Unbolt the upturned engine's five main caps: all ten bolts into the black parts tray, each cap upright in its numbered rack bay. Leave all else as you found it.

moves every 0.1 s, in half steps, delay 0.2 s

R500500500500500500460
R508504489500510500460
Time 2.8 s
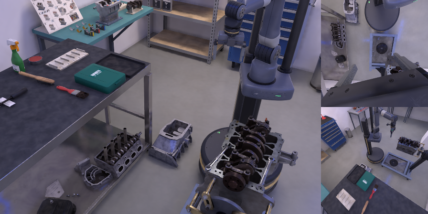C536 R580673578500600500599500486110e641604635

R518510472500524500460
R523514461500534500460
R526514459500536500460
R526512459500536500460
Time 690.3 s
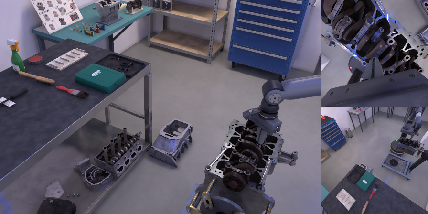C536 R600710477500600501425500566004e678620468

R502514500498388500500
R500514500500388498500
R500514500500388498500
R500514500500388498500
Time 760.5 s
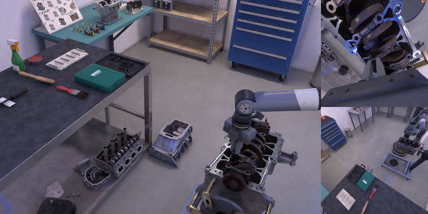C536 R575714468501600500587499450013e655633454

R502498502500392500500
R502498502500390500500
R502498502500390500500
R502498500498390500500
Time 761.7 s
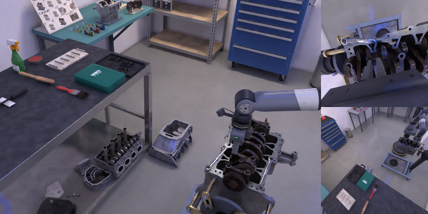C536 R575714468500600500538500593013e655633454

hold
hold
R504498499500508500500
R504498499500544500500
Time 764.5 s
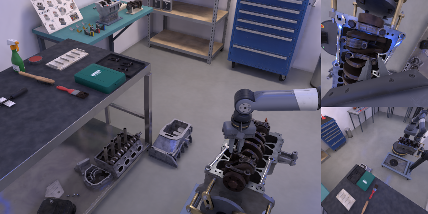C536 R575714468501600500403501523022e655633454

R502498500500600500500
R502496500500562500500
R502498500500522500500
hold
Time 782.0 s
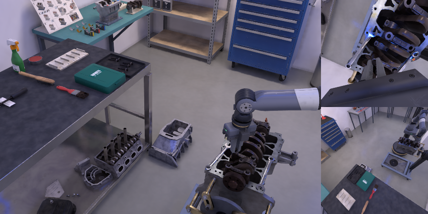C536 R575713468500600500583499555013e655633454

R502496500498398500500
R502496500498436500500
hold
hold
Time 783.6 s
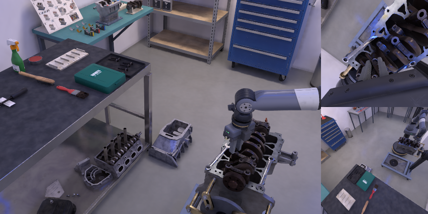C536 R575713468500600500594500535022e655633454

R504498501500608500500
R502498500500608500500
R502498500500606500500
R502498500500606500500
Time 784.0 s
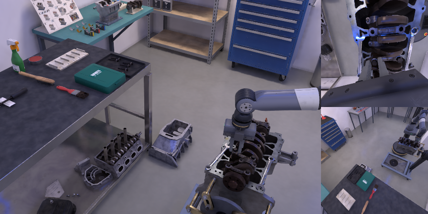C536 R575713468500600500590500456022e655633454

R502496500500608500500
R502498502500608500500
R504498503500606500500
R504498501500608500500
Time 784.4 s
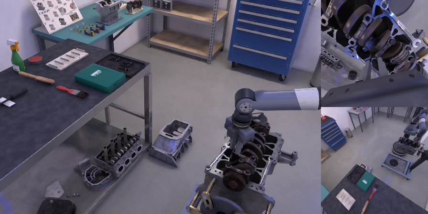C536 R575713468500600500531500405022e655633455

R504498501500608500500
R502498500500608500500
R502498500500606500500
R504498501500606500500
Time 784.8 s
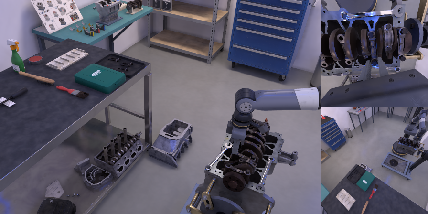C536 R575713468500600500444500417022e655633455

R504498501500608500500
R504498501502608500500
R502498500502610500500
R502498500500608502500
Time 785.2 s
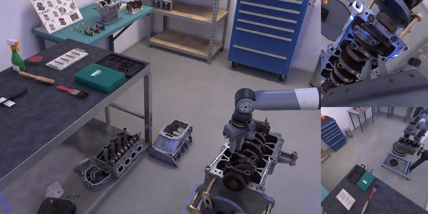C536 R575713468501600500404501473022e655633454

R504498501500608502500
R504498501500606500500
R502498500500608500500
R502498500500584500500
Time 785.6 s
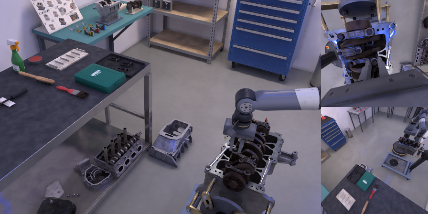C536 R575713468500600500419500559022e655632454

R502498500500542500500
hold
hold
R504498501500498500478
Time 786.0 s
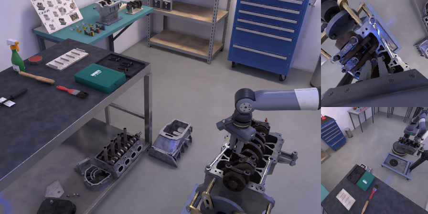C536 R575713468501600500440500580022e655633455

hold
hold
hold
hold
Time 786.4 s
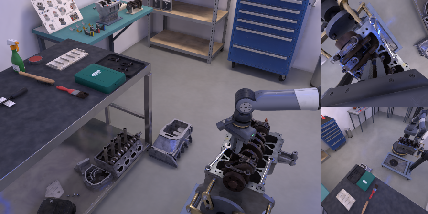C536 R575713468501600500439500579013e655633454

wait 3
R502496502500456502500
R502496502500412502500
R502496502500396500500
R502496500500390500500
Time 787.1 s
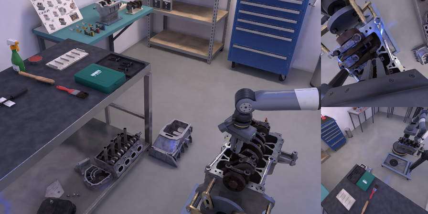C536 R575713468501600500412501548013e655633454

R502498500500390502500
R502498500500390500500
R502498502500392500500
R502498502500392500500
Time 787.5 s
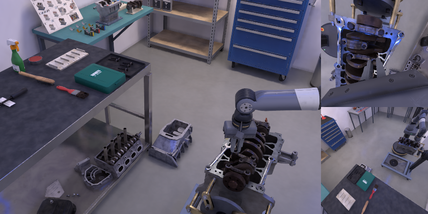C536 R575713468500600500405501469013e655633454

R502498502500394500500
R502498502498392500500
R502496502498392500500
R502496502500394500500
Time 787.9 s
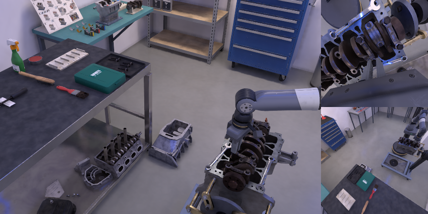C536 R575713468500600500457500410013e655632454

R500496502500394500500
R500496502500392500500
R500496502500390502500
R500496502500394502500
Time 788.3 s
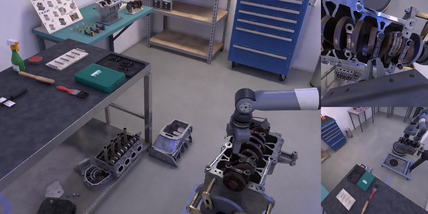C536 R575713468501600500525500403013e655633454

R502496500500392502500
R502496500500394502500
R502496500500392500500
R502496502500392500500
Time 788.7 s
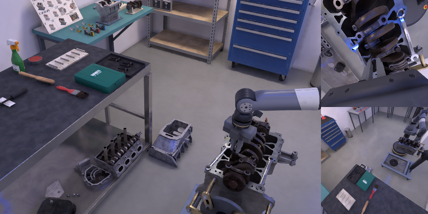C536 R575713468500600500587500451013e655632454

R502496502500392500500
R502496502500392500500
R502496502498392500500
R502496502498392500500
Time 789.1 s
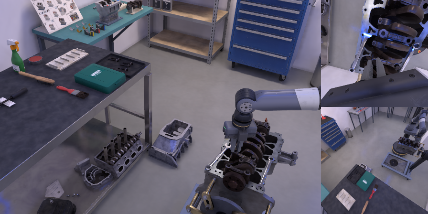C536 R575713468500600501596500529013e655632454

R502496502500394500500
R502496502500400500500
R502496502500438500500
R502496502500478502500
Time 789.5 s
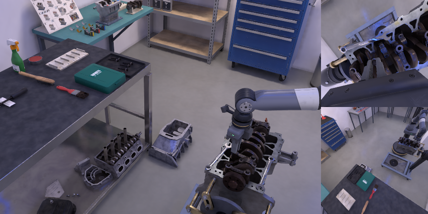C536 R575713468501600500547500588013e655633454

hold
R502496502500500500500
hold
hold
R502496502500502500514
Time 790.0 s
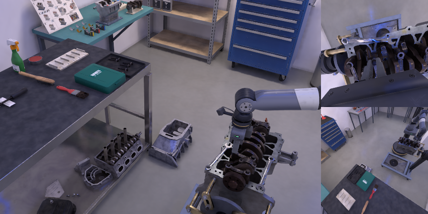C536 R575713468501600500538500593013e655633454

R502496502500502500509
hold
R504500501
R504500501500508500500
R504498501500544502500
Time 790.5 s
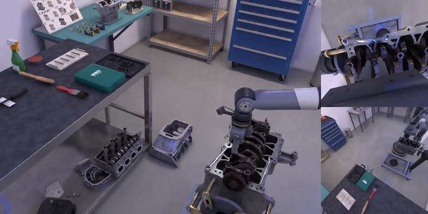C536 R575713469501600500538500592022e655633455

R504498499500584502500
R502498498500604500500
R500498500500610500500
R502498500500608500500
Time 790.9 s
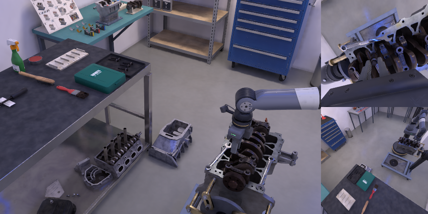C536 R575713468500600500573500569022e656632455

R504498501500608500500
R504498501500608500500
R502498500500608500500
R502498500500608500500
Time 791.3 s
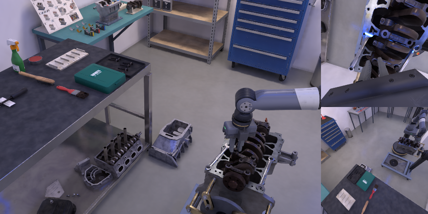C536 R575713468500600500599500485022e656632454

R502498500500608500500
R502498500500606500500
R502498500500608500500
R502498500500608500500
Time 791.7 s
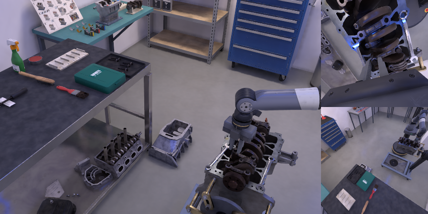C536 R575713468500600500565500424022e655632454

R504498501500606500500
R504498501500606500500
R504498503500608500500
R502498500500608500500
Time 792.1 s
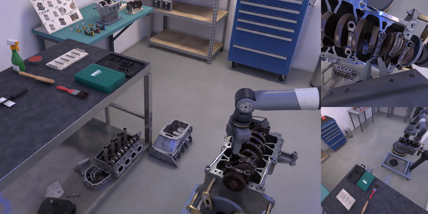C536 R575713468500600500491500400022e655632454

R502498500500608500500
R502498500500608500500
R504498501500608500500
R504498501500606502500
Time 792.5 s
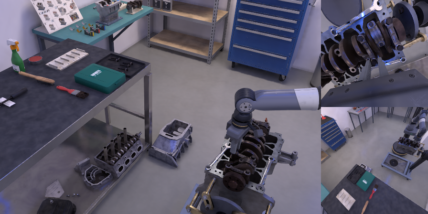C536 R574713468501600500422501438022e655633454

R504498501500608502500
R502498500500608500500
R502498500500608500500
R502498500500608500500
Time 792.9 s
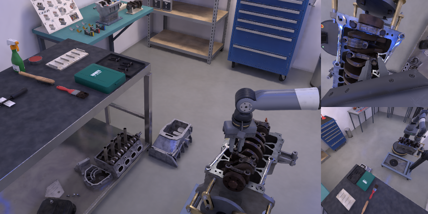C536 R575713468500600500401500513022e655633455

R504498501500600500500
R502498500500562500500
R502498500500522500500
hold
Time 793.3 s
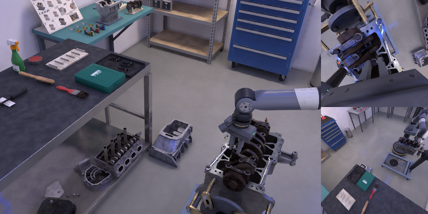C536 R575713468500600500436500577022e655633455

R504498501502500500478
hold
hold
hold
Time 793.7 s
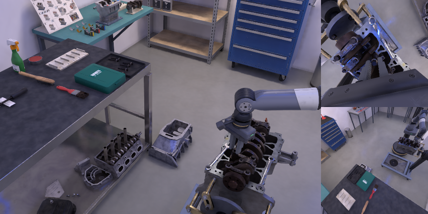C536 R575713468500600501439500580014e655633454

hold
hold
R502498502500454500500
R502498502500410500500
R502498502498392500500
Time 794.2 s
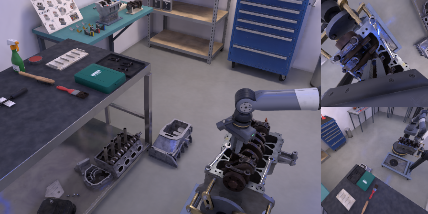C536 R575713468501600500430500571013e655633454

R502498502498394500500
R502498502500392500500
R502498502500392502500
R502498502500390500500
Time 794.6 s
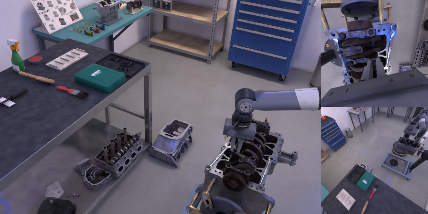C536 R575713468501600500401501510013e655633454

R500496502500390500500
R500496502500392500500
R500496502500392500500
R500498502500392500500
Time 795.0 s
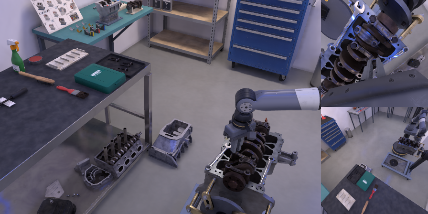C536 R575713468501600500431501428013e655632454

R500498502500392500500
R500498502500392500500
R498498502498390500500
R498498500498390500500
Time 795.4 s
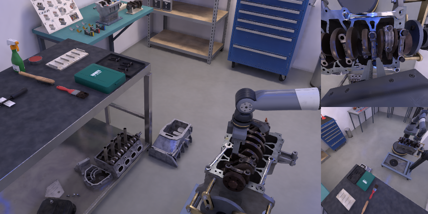C536 R575713468501600500494500400013e655632454

R498498500500390502500
R500498500500390502500
R500498500500390502500
R500498500498392502500
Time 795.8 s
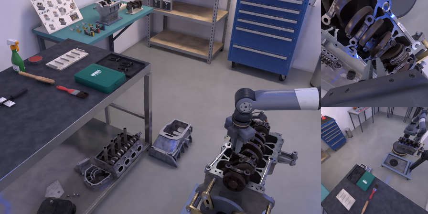C536 R575713468501600500568500427013e655633454

R500498500498390502500
R500498500500392500500
R500498500500392500500
R502498500498392502500
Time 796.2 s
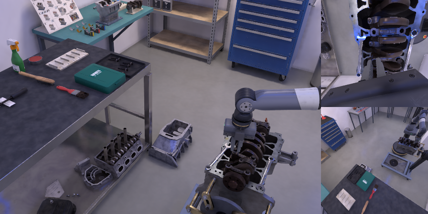C536 R575713468501600500600499499013e655633454

R502498500498392500500
R502498500500392500500
R502498500500398500500
R502498500500438500500
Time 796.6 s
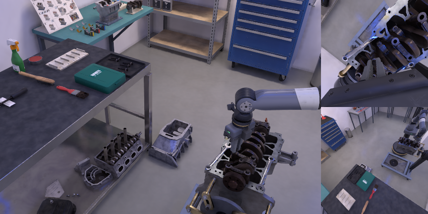C536 R575713468501600500570499572013e655633454

hold
hold
hold
R504498501500500500515
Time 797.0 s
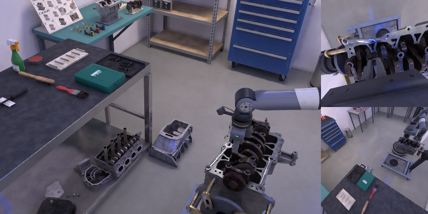C536 R575713468501600500539499592013e655633454

R504498501500500500509
hold
hold
hold
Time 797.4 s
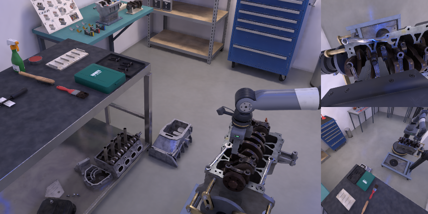C536 R575713468501600500539499592023e655632454

hold
R502498500500524502500
R502498500500566502500
R502498500500596500500
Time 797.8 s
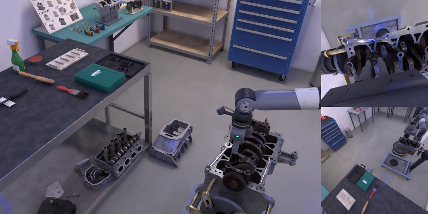C536 R575713468500600500545500589022e655632454

R502498500500608500500
R502498500500610500500
R502498500500608500500
R502498500500606500500
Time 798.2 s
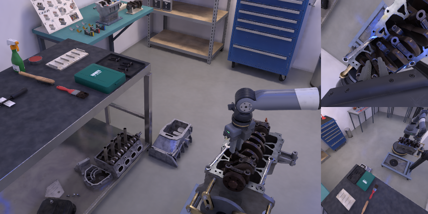C536 R575713468500600500594500534022e655632454

R504498501500608500500
R504498501500608500500
R504498501500608500500
R504498501500608500500
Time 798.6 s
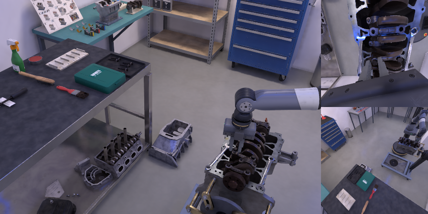C536 R575713468500600500590500456022e655633454

R504498503500606500500
R502498502500608500500
R502498500500608500500
R502498500502608500500
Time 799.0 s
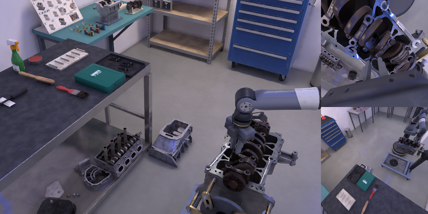C536 R575713468500600500531500405022e655633455

R504496501502608500500
R502498500500608500500
R502498500500608502500
R502498500500608502500
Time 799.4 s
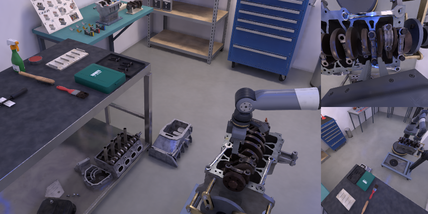C536 R575713468501600500444501417022e655633454

R504496499500608500500
R504498501500608500500
R502498500500608500500
R502498500500608500500
